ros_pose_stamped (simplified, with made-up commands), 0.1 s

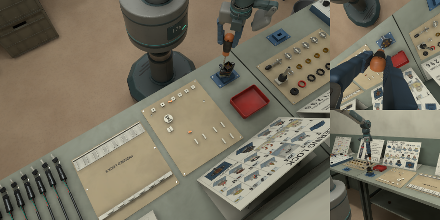R 522 -108 243, 4 0 -100, 90 43 3, 31. Camera 792 -682 964, -33 28 -90, 72 69 -5
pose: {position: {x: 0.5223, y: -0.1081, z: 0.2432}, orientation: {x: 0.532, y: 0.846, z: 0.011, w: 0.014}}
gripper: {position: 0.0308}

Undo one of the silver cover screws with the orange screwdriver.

pose: {position: {x: 0.5189, y: -0.1050, z: 0.2420}, orientation: {x: 0.311, y: 0.950, z: 0.015, w: 0.006}}
gripper: {position: 0.0000}
